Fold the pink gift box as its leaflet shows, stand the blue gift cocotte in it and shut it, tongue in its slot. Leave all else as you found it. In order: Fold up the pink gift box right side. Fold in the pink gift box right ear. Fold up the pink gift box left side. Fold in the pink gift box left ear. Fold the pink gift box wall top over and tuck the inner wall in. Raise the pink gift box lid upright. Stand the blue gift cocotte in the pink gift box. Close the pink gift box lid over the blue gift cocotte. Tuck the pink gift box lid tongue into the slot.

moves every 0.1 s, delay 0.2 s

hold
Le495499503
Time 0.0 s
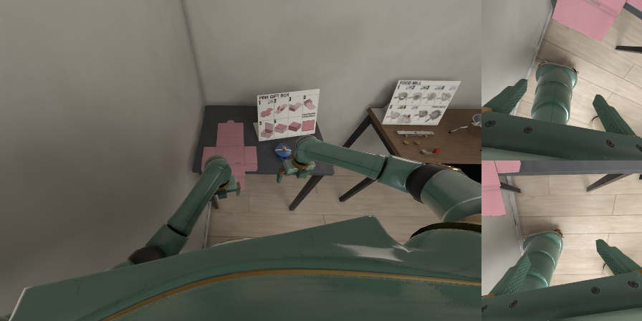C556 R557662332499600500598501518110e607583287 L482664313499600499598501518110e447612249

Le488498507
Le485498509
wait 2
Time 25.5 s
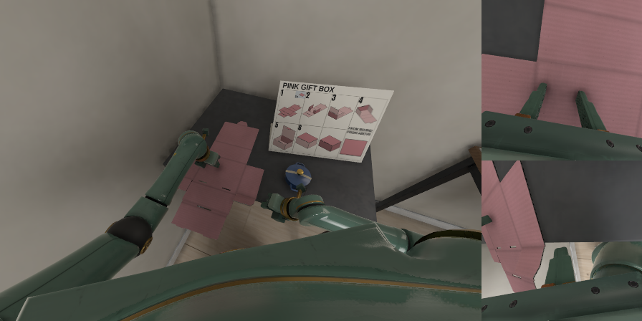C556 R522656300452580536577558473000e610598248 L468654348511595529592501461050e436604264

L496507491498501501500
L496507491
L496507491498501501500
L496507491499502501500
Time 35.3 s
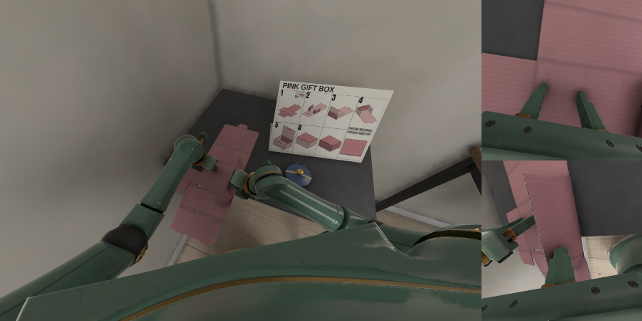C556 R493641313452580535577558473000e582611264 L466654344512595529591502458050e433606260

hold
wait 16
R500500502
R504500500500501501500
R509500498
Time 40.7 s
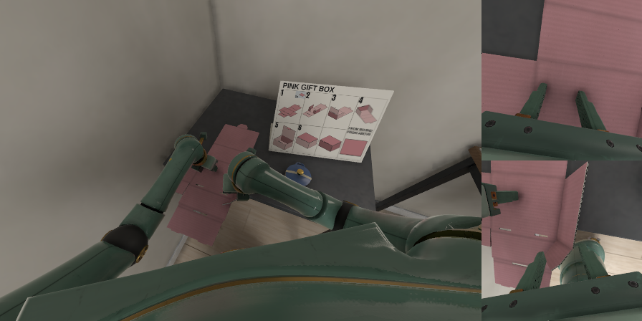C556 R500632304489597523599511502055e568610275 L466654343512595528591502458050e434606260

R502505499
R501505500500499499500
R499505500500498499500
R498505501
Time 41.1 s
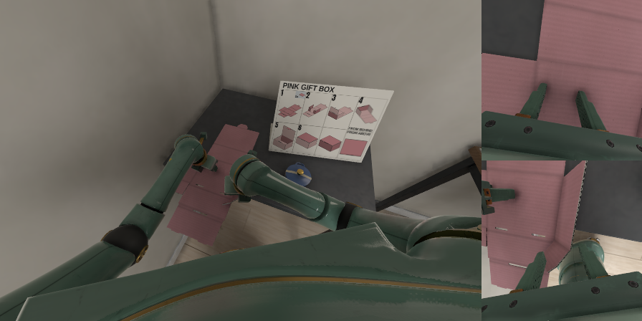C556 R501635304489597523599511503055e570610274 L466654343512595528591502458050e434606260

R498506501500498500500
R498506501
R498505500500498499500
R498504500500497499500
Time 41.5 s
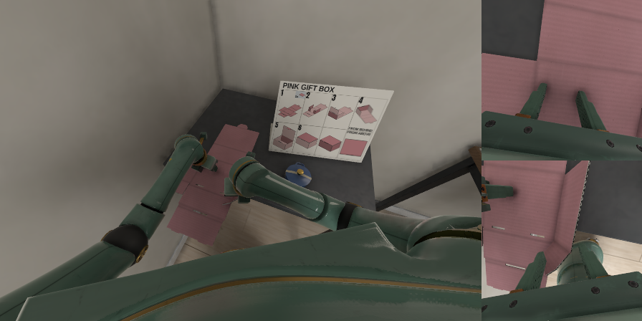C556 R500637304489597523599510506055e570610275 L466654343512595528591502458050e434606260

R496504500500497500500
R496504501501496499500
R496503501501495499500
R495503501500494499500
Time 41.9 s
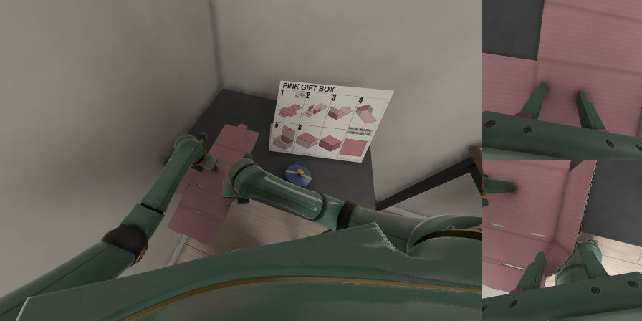C556 R499639304489597522599509510055e569609275 L466654343512595528591502458050e434606260

R495503501500495499500
R495503501501495499500
R495503501501494499500
R494502501500493499500
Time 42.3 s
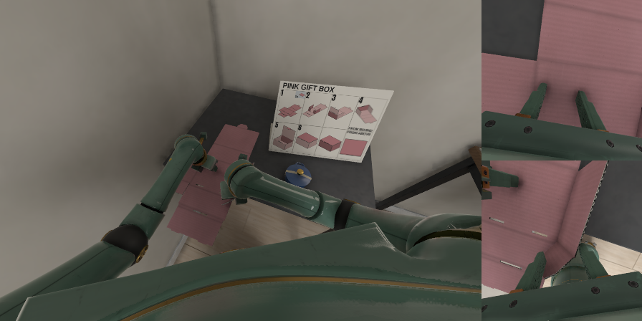C556 R497640305489597522598507517055e568609276 L466654343512595528591502458050e434606260

R494501501500493498500
R495501501501493498500
R495500501501493499500
R494500501501493499500
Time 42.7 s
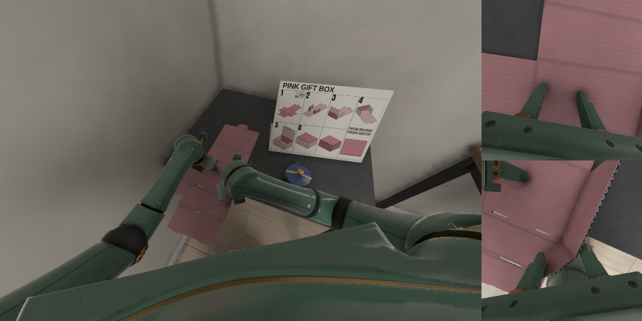C556 R495641305489597522596505527055e567608278 L466654343512595528591502458050e434606260

R494501501500492498500
R494501502500492497500
R494500502500492497500
R495501501500492497500
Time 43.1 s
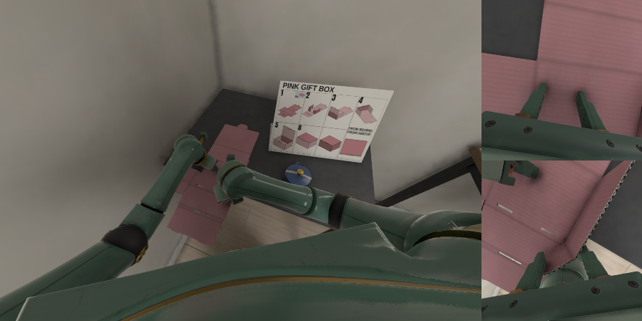C556 R492642306489597522593502538055e565607280 L466654343512595528591502458050e434606260

R495501501501493498500
R494501502500495499500
R494501502500496499500
R495501502500496498500
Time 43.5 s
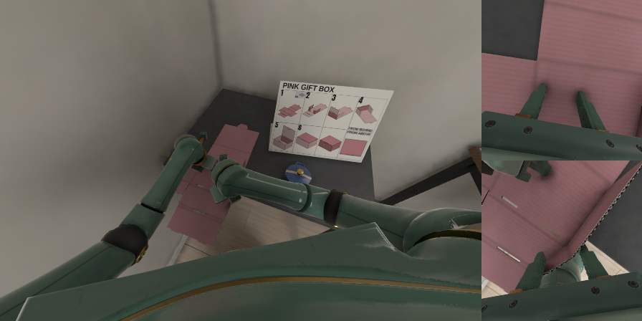C556 R490642306491597522588497548055e563606282 L466654343511595528591502458050e434606260

R495501502
R495502503
R494502503500501500500
R494502503
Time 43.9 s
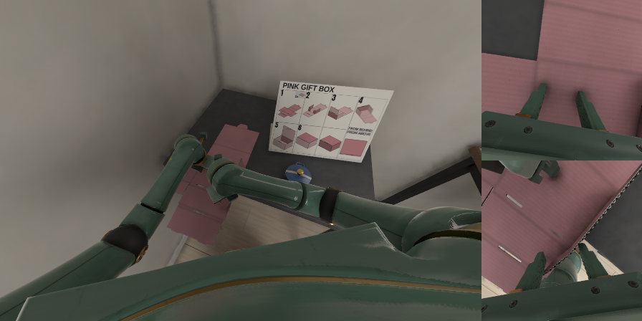C556 R488642307493598521585495552055e560606283 L466654343512595528591502458050e434606260

R494502502499501500500
R495502502499502500500
R495502502499502500500
R495502502500502500500
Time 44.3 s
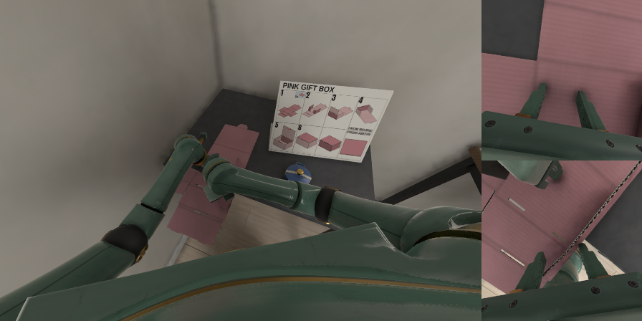C556 R485643308494598520586495550055e556605284 L466654343512595529591502458050e434606260

R495502502500502500500
R494502502499502500500
R494502502499502500500
R495503502500502500500
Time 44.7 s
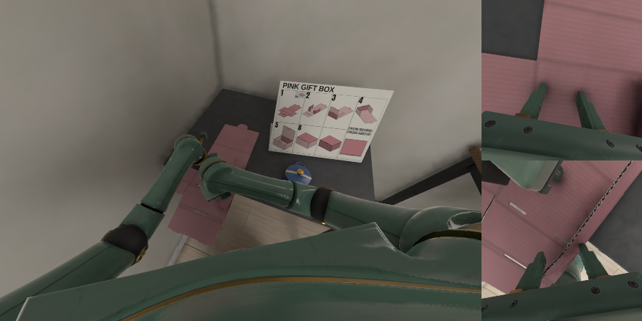C556 R484644309495598520588495547055e554605284 L466654343512595528591502458050e434606260

R495503502500502500500
R495504502499502500500
R495503501499502500500
hold
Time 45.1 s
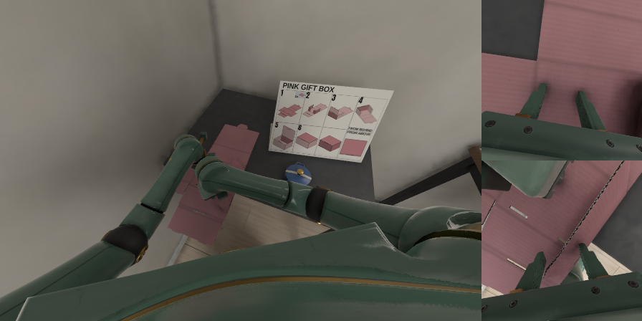C556 R482645309497598520590494544056e552605284 L466654343511595529591502458050e433606260

R499501500
hold
hold
R503498498500498501500
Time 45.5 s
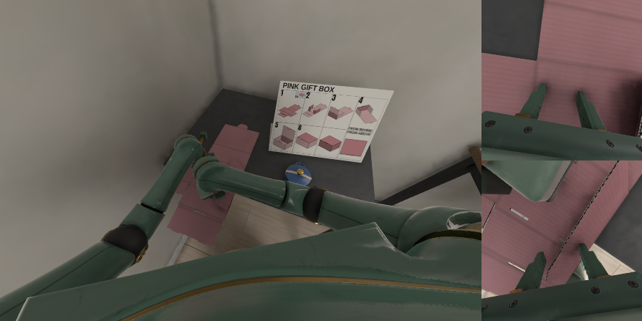C556 R481646310497598519590494542055e550605284 L466654343511595528591502458050e433606260

R506496496500496502500
R509495496501494502500
R510495496501494501500
R511495496500499502500
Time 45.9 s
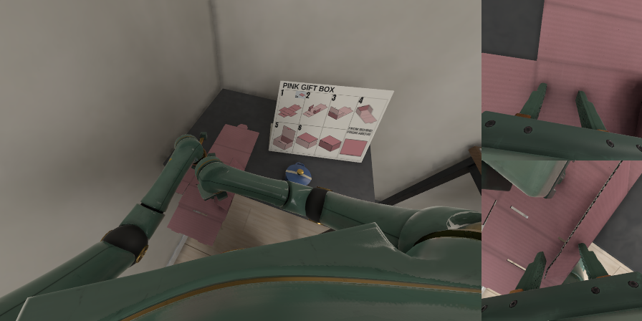C556 R482645309495598520589495545055e553605283 L466654343512595528591502458050e434606260

R510495497500504503500
R509496499500507503500
R507497500500509503500
R505498500500509503500
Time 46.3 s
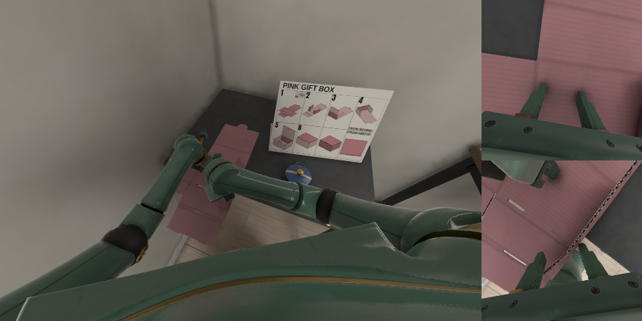C556 R487642307491597521589498545055e560607282 L466654343512595528591502458050e434606260

R504498500499509503500
R506497500499512503500
R508497499499514504500
R508496500499515504500e508503494
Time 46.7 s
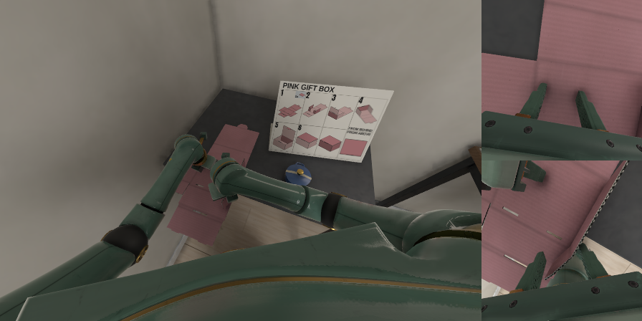C556 R489641307490597521594502534055e561608280 L466654343512595528591502458050e434606260

R508496500499514504500
R505497500499509503500
hold
hold
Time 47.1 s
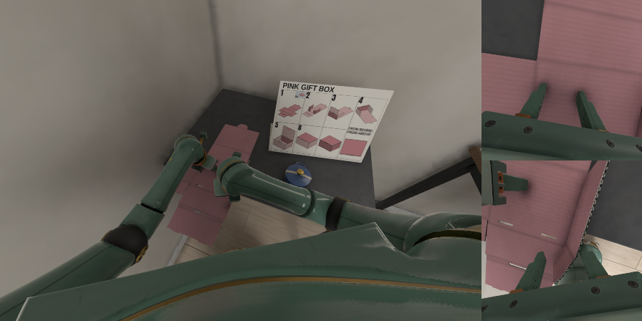C556 R493640306489597522599509513055e564609277 L466654343512595528591502458050e434606260

hold
R499501500501497499500
R498503500502490497500
R497504499502486496500
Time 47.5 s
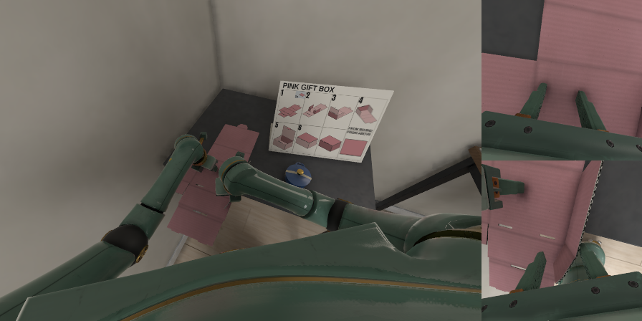C556 R493639306488597522599510511055e564609277 L466654343512595528591502458050e434606260

R497504499502485496500
R497503500501486496500
R497502500501488496500
R496501500501489497500
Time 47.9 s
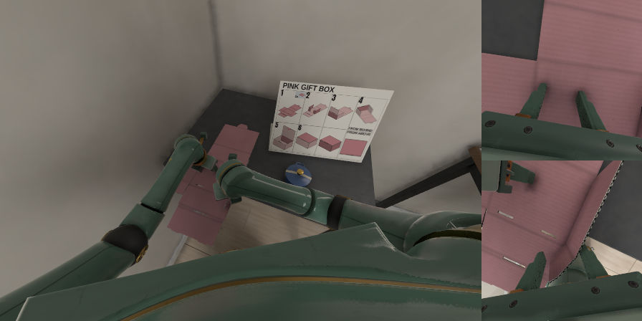C556 R492641306489597523595503530055e565608279 L466654343512595528591502458050e434606260

R496501500500490497500
R496501500500492497500
R495501501500494498500
R494501502500496498500
